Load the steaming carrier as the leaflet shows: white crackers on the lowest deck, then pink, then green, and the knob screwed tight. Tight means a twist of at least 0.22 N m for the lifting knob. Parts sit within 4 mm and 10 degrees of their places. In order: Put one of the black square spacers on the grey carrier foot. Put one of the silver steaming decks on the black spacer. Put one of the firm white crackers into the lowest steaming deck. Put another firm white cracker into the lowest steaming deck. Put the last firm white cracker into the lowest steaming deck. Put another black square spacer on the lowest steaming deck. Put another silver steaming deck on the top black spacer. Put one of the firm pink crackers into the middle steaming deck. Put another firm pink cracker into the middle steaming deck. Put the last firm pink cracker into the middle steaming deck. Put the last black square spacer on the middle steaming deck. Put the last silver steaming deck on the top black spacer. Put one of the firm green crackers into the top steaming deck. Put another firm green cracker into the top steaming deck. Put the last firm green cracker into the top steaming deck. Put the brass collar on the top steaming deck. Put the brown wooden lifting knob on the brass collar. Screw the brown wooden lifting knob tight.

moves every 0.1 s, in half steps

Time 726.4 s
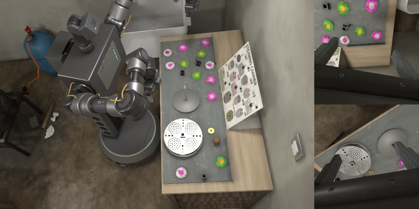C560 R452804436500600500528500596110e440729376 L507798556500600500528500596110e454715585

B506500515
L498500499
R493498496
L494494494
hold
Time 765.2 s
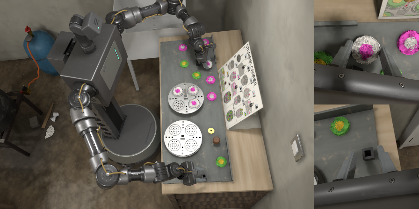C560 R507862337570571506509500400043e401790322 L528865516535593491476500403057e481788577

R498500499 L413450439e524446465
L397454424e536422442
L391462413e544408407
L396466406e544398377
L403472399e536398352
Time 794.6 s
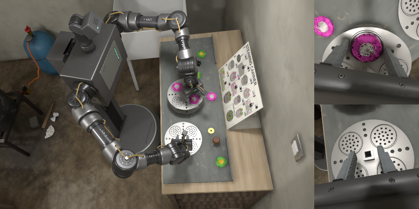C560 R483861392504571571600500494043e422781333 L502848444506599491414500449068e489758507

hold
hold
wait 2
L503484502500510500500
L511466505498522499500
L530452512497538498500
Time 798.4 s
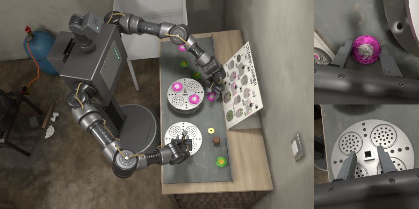C560 R483861392504571571600500494043e422781333 L529872459484597484428500569057e489775503

hold
L500500500500500500494
L500500500
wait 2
L499482509500494500500
L497460520500484500500e513468543
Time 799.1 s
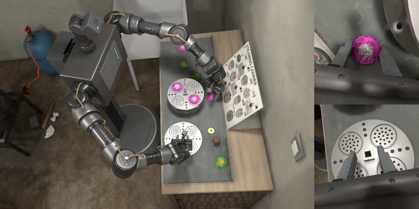C560 R483861392504571571600500494043e422781333 L529871460484597484427500569056e489774504

L495440542500472500500e523446580
L489430564500464500500
L483424584500460500500
L472420591499458502500
L447418570499458502500
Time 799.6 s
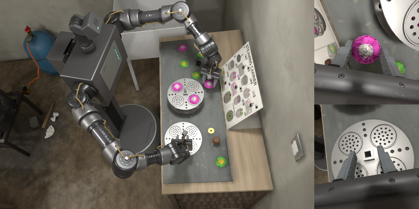C560 R483861392504571571600500494043e422781333 L525855475491598480411501545056e493759531

L420414537499458502500
L400426498502458501500
L395444472501458503500
L420474447501462503500
L451498434501466503500
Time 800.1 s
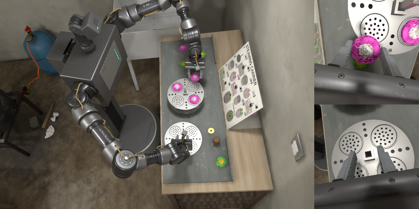C560 R482861392504571571600500494043e422781333 L505839475498597477401501511056e490749546

L478512441501476503500
L492512460500484500500
L497506482
L499500494
hold
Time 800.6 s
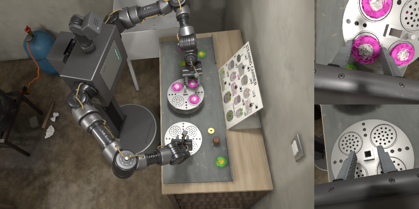C560 R483861392504571571600500494043e422781333 L502841466501597478400500499056e491751538

hold
hold
L500512500
L497522501
L496530502
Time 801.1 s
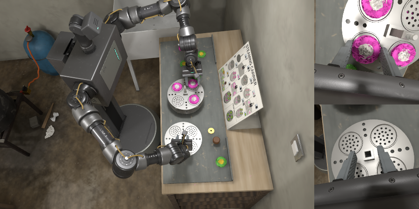C560 R483861392504571571600500494043e422781333 L502843466500597478400500499056e491752538

L497528501
L499520502
L498514499500500500515
L500506500500500500512
hold
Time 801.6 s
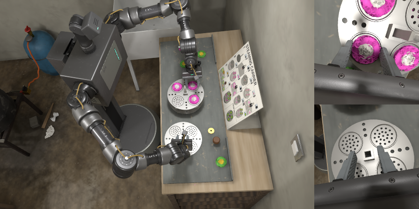C560 R483861392504571571600500494043e422781333 L502848466500597478400500499056e492756537

hold
hold
hold
L498484511498492499500
L496472526497482501500
L492472554497470501500e491478563
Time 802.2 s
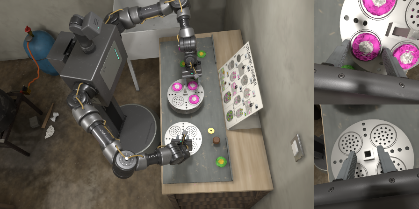C560 R483861392504571571600500494043e422781333 L501845468502597477400500493068e492754541

L487486581496462500504
L485500606496456500500
L483512621496454500500
L483522626496454500500
L483526626497454498500e458522620
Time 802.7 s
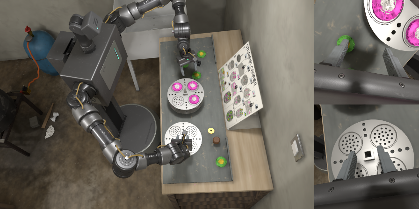C560 R483861392504571571600500494043e422781333 L498845490510596475407500462072e486755566

L486526628497454498500e448522616
L489524630497454498500e437524619
L488526632497454498500e428530618
L488528632497454498500e419534614
L486528632498454496500e410534606
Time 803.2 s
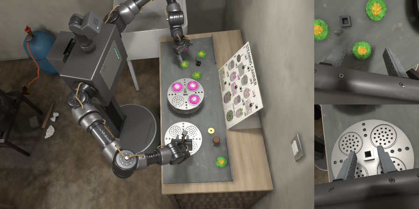C560 R483861392504571571600500494043e422780333 L494852524522595479431500427072e470762595

L484528631498454496500e399536602
L482528630499454494500e392536593
L484528624499456494500
L484534608499460497500
L489536582499464497500
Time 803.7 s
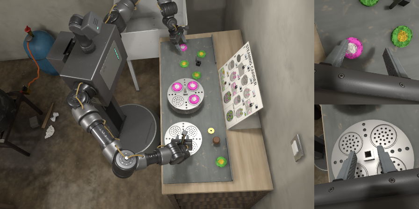C560 R482861392504571570600500494043e422781333 L490859554532594487463500407072e445771616

L496532552499474497500
L499526528499482497500
L500516512501492498500
hold
hold
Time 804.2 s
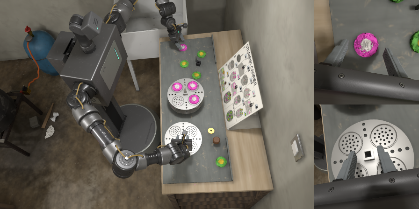C560 R483861392504571571600500494043e422781333 L489864562535593491476500403072e440773619

hold
L504512498
L508526495
L508534495
L507530497
L504522500
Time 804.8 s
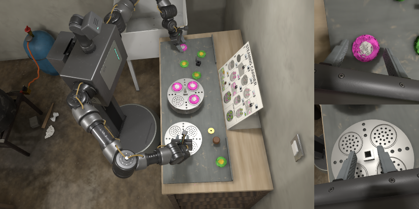C560 R483861392504571570600500494043e422781333 L491870561535593492476500403072e443774617

L502512501
hold
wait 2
L500500500500500500480
hold
hold
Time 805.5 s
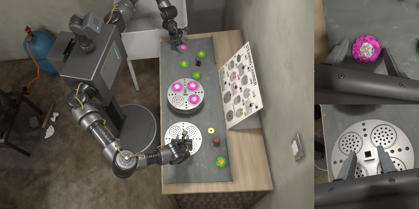C560 R483861392504571571600500494043e422781333 L491872561535593491476500403066e443775617

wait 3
L500500500500500500494
hold
hold
L499482490
L499464476
L496448450
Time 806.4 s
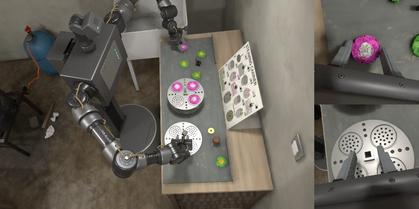C560 R483861393504571570600500494043e422781333 L491867559535593491476500403057e444774616

L493444425
L494446400
L497450380
L501454371
L501454366
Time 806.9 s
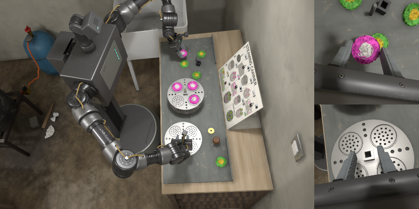C560 R483861392504571570600500494043e422781333 L490856536535593491476500403057e468767598

L502454369e608440339
L503456370e586438337
L506458374e563440343
L505460371e544448346
L499462370e525436343
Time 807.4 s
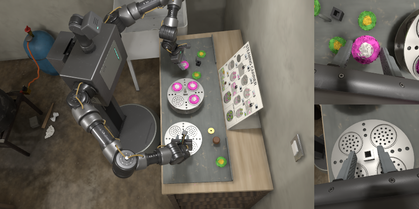C560 R483861392504571571600500494043e422781333 L492846505535593492476501403057e488753560

L491464364e511434339
L472468367e498442341
L457470369e489460347
L444480375e478474350
L443484377e463468352
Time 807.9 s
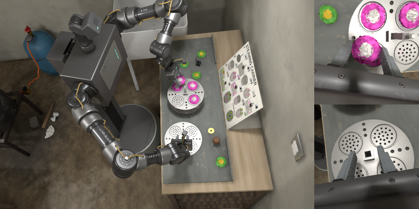C560 R483861392504571571600500494043e422781333 L483838469535593492476501403057e488741521

L444494378e451468356
L451498382e449482374
L474508399e465506409
L499514422e481520443
L520516453e497520475
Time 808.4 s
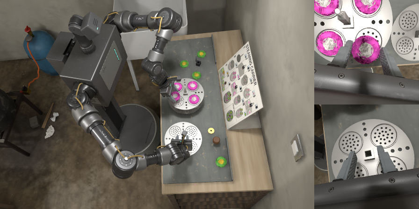C560 R482861392504571571600500494043e422781333 L477839444535593492476501403057e478738493

L524512480
L517506496
hold
hold
hold
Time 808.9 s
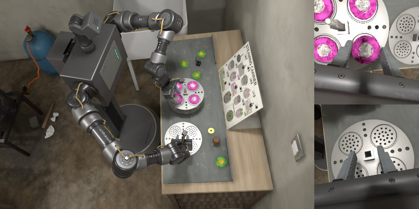C560 R483861392504571571600500494043e422781333 L480840443535593491476500403057e479740493

hold
L502512501
L500524500
L498530499
L498526499
L499520502
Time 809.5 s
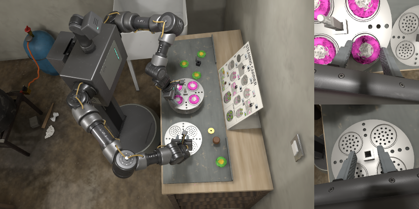C560 R483861392504571571600500494043e422781333 L480845443535593492476500403057e479744491

L499514502500500500514
L499506502500500500511
L500502500
hold
hold
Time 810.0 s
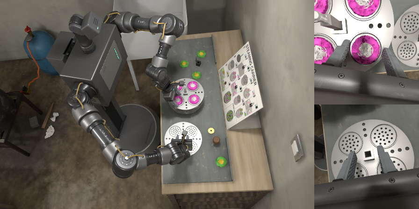C560 R483861392504571571600500494043e422781333 L480847443535593492476500403068e480746491

hold
L499482513498490499500
L496466528498480499500
L492458559499464497500
L485462588499454497500e486444515
L490474621500448496500e487438525
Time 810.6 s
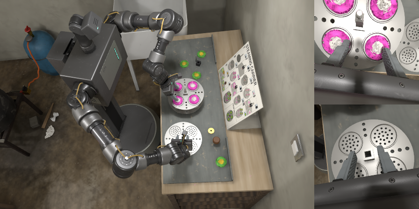C560 R483861392504571571600500494043e422781333 L478841453537593498496499400068e479739494

L500486639502446497475e498454541
L519506647502444497500e518486561
L541518641502444497500e533510575
L569534628502444497500e541528585
L589542615504446498500e543540590
